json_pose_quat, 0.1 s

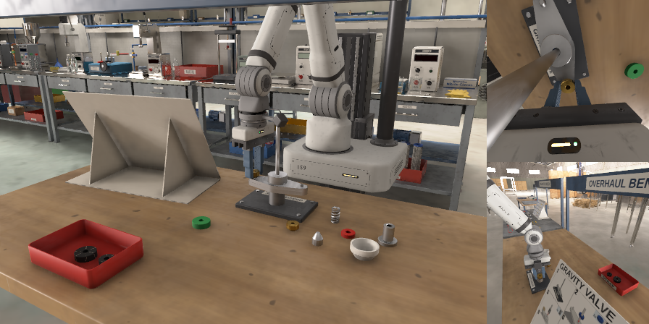R 458 -51 85, 0 0 -100, 99 -17 0, 27. Base. Camera 1275 421 420, -81 -50 -31, -52 85 -1
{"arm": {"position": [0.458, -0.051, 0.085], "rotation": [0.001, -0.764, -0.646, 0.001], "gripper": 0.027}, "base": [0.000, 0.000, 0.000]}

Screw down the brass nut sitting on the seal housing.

{"arm": {"rotation": [0.001, -0.880, -0.475, 0.001], "gripper": 0.000}}
